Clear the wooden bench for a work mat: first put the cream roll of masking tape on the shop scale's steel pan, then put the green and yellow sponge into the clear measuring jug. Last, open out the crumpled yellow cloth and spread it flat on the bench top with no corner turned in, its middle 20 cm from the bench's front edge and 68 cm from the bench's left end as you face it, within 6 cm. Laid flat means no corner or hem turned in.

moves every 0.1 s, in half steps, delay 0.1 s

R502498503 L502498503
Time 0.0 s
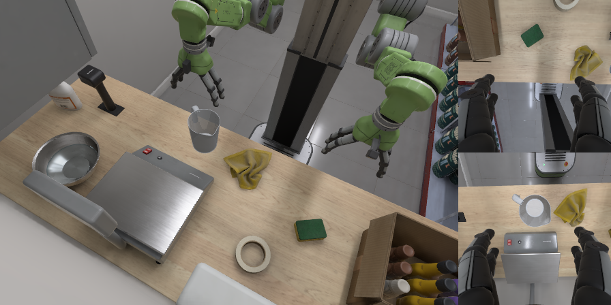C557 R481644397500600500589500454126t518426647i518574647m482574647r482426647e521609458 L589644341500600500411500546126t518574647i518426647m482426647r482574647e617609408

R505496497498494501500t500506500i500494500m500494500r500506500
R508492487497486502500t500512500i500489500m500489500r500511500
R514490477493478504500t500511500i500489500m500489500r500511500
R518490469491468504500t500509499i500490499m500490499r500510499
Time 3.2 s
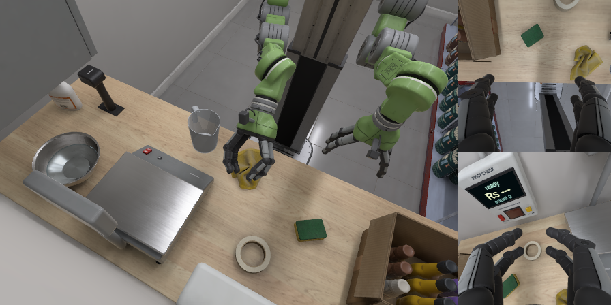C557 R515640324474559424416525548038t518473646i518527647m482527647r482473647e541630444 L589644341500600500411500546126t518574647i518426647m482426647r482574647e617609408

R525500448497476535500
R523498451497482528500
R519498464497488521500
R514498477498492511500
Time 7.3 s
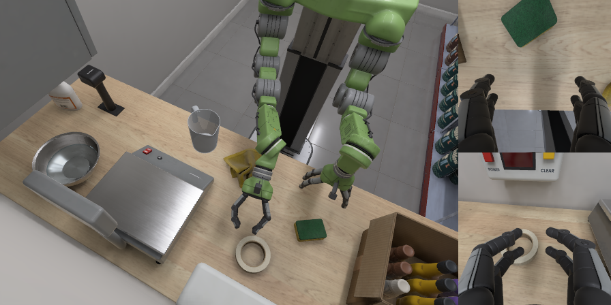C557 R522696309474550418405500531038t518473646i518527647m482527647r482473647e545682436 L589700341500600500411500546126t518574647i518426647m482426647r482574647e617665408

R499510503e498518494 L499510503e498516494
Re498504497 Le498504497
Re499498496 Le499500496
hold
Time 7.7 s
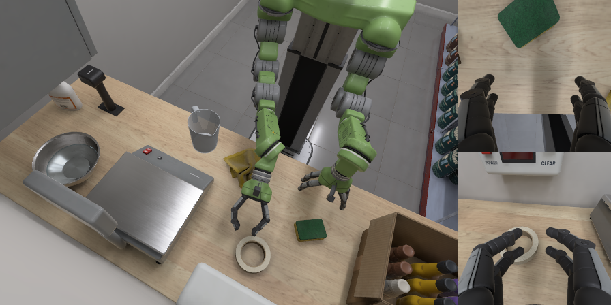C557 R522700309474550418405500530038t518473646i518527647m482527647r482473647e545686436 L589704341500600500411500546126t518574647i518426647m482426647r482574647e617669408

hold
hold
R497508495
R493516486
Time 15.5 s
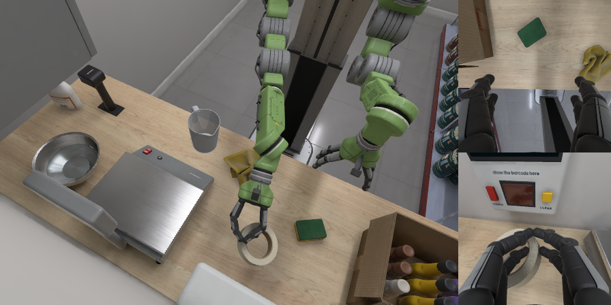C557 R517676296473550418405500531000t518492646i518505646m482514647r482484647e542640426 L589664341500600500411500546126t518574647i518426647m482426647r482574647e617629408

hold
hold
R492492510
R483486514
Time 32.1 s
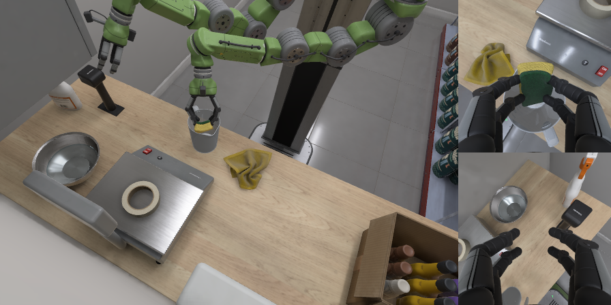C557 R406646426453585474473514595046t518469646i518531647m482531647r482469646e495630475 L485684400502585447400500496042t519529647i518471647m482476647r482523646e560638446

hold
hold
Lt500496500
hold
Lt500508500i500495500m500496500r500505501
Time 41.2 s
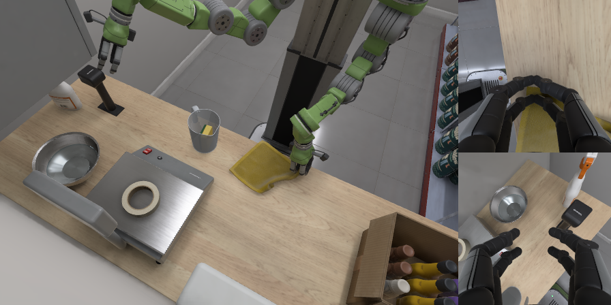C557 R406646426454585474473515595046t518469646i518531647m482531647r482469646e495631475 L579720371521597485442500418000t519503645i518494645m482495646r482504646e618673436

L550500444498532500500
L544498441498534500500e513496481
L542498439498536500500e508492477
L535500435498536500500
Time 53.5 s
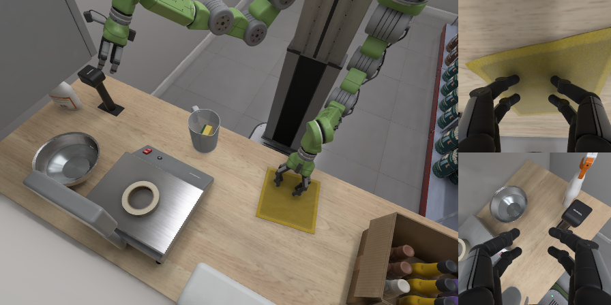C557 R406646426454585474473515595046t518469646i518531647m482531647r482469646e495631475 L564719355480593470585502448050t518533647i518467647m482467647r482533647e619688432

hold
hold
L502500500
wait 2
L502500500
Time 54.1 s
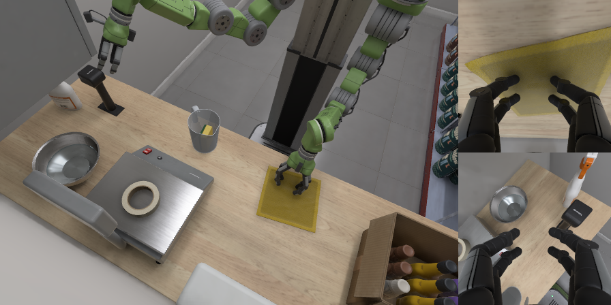C557 R406646426453585474473515595046t518469646i518531647m482531647r482469646e495631475 L565719356480593470585502448050t518533647i518467647m482467647r482533647e620688433

L502500498t500500499
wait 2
Lt500501500
Li500499500
L504494500t500507501i500493500m500494500r500506500
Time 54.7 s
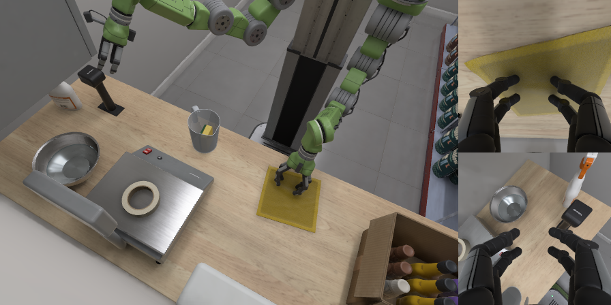C557 R406647426454585474473515595046t518469646i518531647m482531647r482469646e495631475 L565719355480593471585502448050t518533646i518467647m482467647r482533647e619688433

L506482500t500514500i500486500m500489500r500511500
L508466499t500518500i500482500m500484500r500516500
L514450497t500514500i500485500m500485500r500515500
L522438492
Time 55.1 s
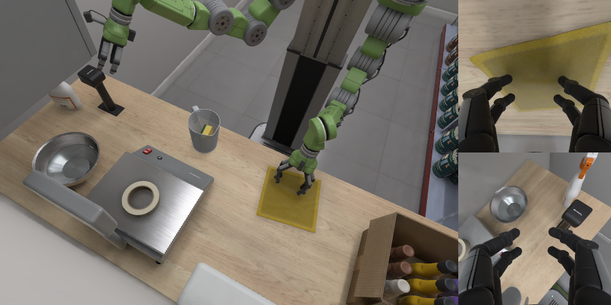C557 R406647426454585474473515595046t518469646i518531647m482531647r482469646e495631475 L566714355480593470585502448080t518548647i518453647m482455647r482545647e619687432

L529426490500504498500i500497500
L539420485500510494500
L549416480499516492500
L555418478501522488500
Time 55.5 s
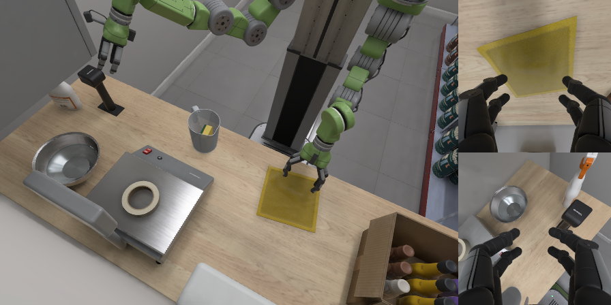C557 R406647426454585474473515595046t518469646i518531647m482531647r482469646e495631475 L572699352481594471583500444090t518553647i518447647m482448647r482552647e619681428

L558420476501526484500
L560422476501532482500
L562424475501536482500
L566426473499536482500
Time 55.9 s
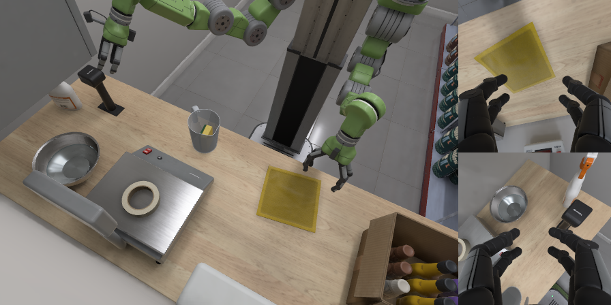C557 R406647426454585474473515595046t518469646i518531647m482531647r482469646e495631475 L583684347485595474571492430090t518553647i518447647m482448647r482552647e620668421

L568428473497536482500
L566432475499536484500
L564438475503532484500
L558448476505526486500
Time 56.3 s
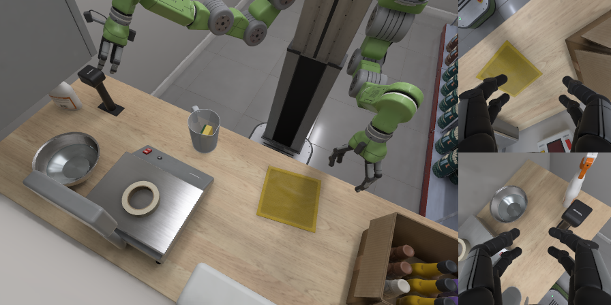C557 R406646426453585474473515595046t518469646i518531647m482531647r482469646e495631475 L598667341491597477546484413090t518553647i518447647m482448647r482552647e624651417

L547456481505520490500
L537468485505514492500
L527476492504510494500
L518486497
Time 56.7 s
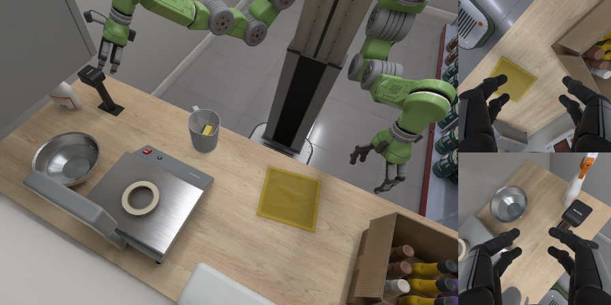C557 R406646426453585474473515595046t518469646i518531647m482531647r482469646e495631475 L607659337495598483532485407090t518553647i518447647m482448647r482552647e626637413

L510492499
L504498502500500500500
hold
hold
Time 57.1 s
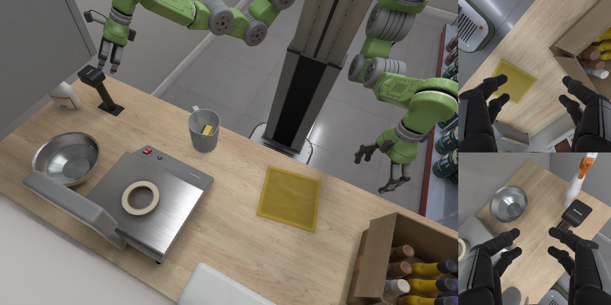C557 R406646426453585474473515595046t518469646i518531647m482531647r482469646e495631475 L609657336496598483531485406090t518553647i518447647m482448647r482552647e627635412

hold
hold
hold
hold
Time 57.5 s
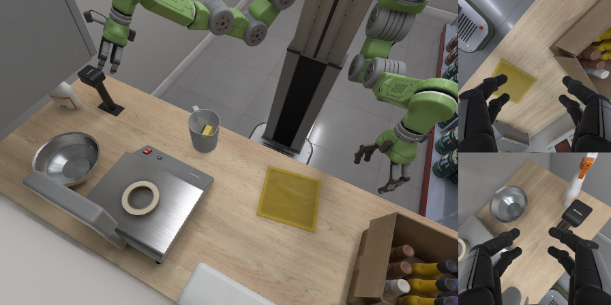C557 R406646426453585474473514595046t518469646i518531647m482531647r482469646e495631475 L609658336496598483531485406090t518553647i518447647m482448647r482552647e627635412

hold
hold
hold
hold
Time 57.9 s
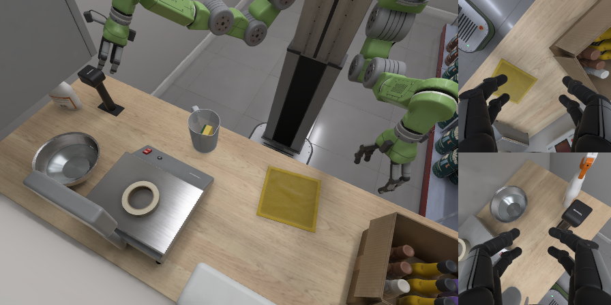C557 R406646426453585474473515595046t518469646i518531647m482531647r482469646e495631475 L609658336496598483531485406090t518553647i518447647m482448647r482552647e627635412

done
